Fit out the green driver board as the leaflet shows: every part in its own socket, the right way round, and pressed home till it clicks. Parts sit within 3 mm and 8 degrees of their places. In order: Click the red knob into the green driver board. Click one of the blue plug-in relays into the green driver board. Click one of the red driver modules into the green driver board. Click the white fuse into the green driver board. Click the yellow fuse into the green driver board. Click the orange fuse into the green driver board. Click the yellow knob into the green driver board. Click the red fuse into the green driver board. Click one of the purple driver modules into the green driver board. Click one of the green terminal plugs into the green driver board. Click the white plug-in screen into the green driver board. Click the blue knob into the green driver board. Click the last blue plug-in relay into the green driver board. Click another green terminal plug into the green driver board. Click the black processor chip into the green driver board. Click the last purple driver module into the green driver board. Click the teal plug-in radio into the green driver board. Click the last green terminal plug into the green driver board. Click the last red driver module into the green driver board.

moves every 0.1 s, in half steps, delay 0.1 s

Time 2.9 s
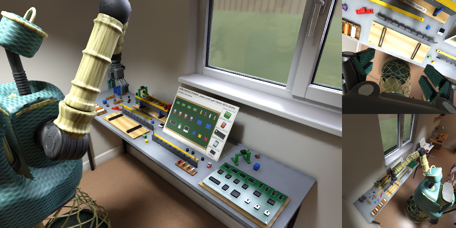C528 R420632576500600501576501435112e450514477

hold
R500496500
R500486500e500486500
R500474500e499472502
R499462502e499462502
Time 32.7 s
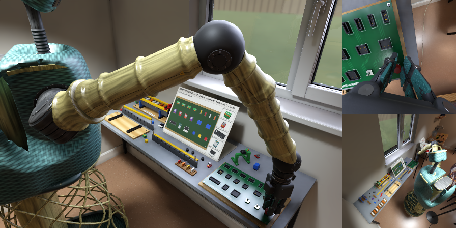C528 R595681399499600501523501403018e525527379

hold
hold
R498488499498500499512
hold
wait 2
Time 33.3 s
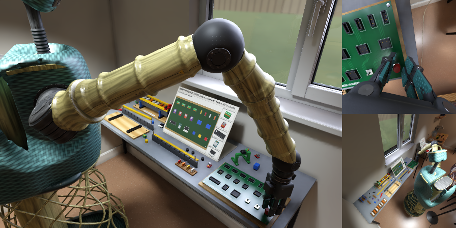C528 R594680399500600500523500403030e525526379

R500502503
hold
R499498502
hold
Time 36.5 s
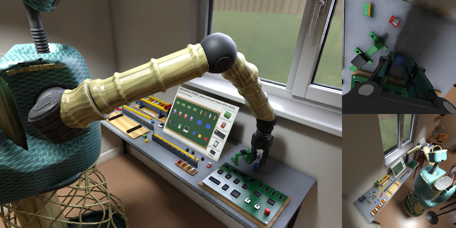C528 R605681469500600500571500430033e533540419

R500526503
R499524502500498500500
R500516500
R500506500500500500500
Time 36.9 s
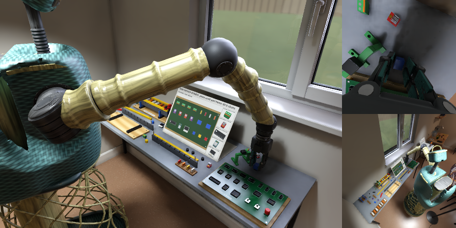C528 R605686469500600500571500430033e535544421

hold
hold
R499498502500500500467
hold
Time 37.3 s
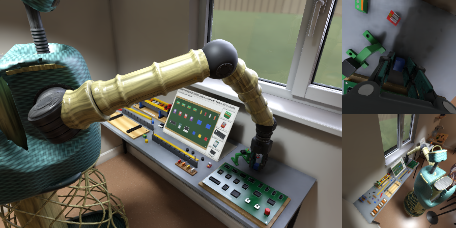C528 R605687469500600500571500430033e535545421

R500500500
hold
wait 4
R502500501
hold
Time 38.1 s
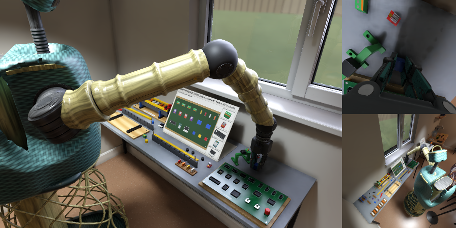C528 R605687469500600500571500430021e535545421

R499500502
hold
hold
R500478500
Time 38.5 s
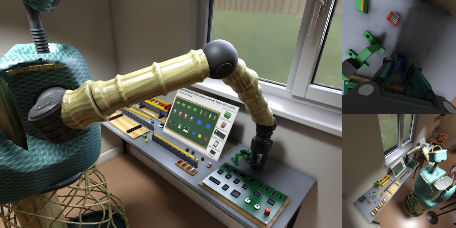C528 R605687469500600500571500430021e535545421

R500452500
R500422500
R497406498500504500500e479440478
R499400484500514500500
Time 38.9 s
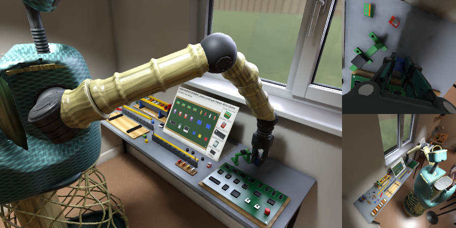C528 R605678469500600500571500430021e533538419

R498410469499526502500
R495442449500542503500
R494472434499554502500
R493492425499560502500
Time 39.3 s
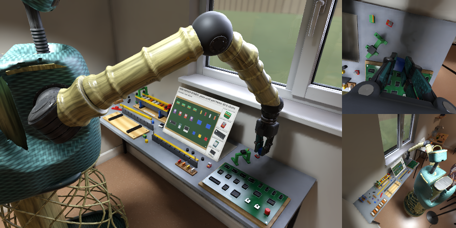C528 R605660462500600500556500417021e527525413

R494496426500562500500
R492498423500562500500
R494498424499560502500e489482477
R493500425499560502500
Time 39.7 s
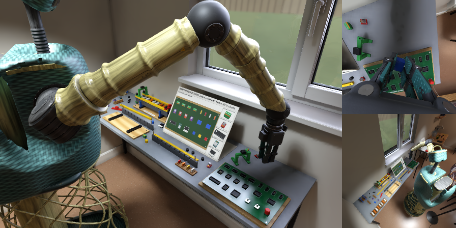C528 R603659446500600501513501401021e523518410

R493500428499560502500
R493498428499560502500
R491498427500560500500
R491508427500560500500
